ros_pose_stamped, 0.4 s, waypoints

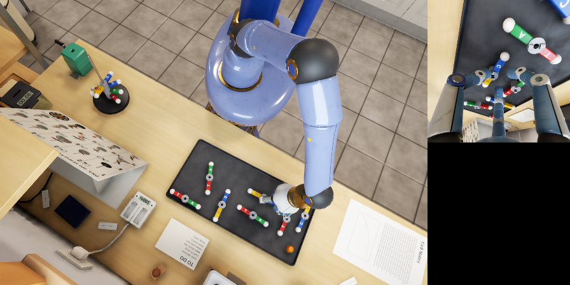R 452 224 57, -5 -22 -98, 98 -21 0, 34, tips 0 -25 147, 22 13 146, -22 12 147. Base. Camera 677 28 961, -38 -5 -92, -28 96 6
pose: {position: {x: 0.4517, y: 0.2240, z: 0.0574}, orientation: {x: 0.772, y: 0.626, z: -0.087, w: 0.070}}
gripper: {position: 0.0343}
thumb: {thumb_x: 0.0000, thumb_y: -0.0249, thumb_z: 0.1468}
index: {index_x: 0.0221, index_y: 0.0127, index_z: 0.1462}
middle: {middle_x: -0.0220, middle_y: 0.0123, middle_z: 0.1465}
base: {forward: 0.0000, left: 0.0000, turn_left: 0.000}

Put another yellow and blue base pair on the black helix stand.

pose: {position: {x: 0.4546, y: 0.2260, z: 0.0266}, orientation: {x: 0.769, y: 0.630, z: -0.087, w: 0.070}}
middle: {middle_x: -0.0215, middle_y: 0.0122, middle_z: 0.1464}
base: {forward: 0.0001, left: 0.0001, turn_left: 0.000}
